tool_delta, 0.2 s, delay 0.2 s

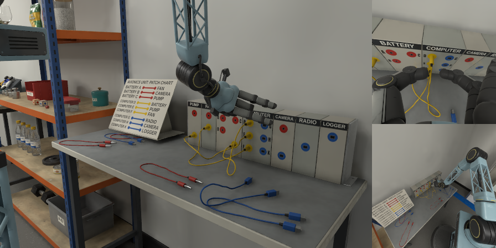R 192 218 1024, 62 56 56, 72 -11 -69, 21, tips 0 -23 158, 30 122 159, 0 21 160, -30 124 157. Base. Camera 412, 0 24 97, 100 1 0

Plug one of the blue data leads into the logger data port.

R496512491496497502504t500498500i500503497m500503500r500500500 B500500500
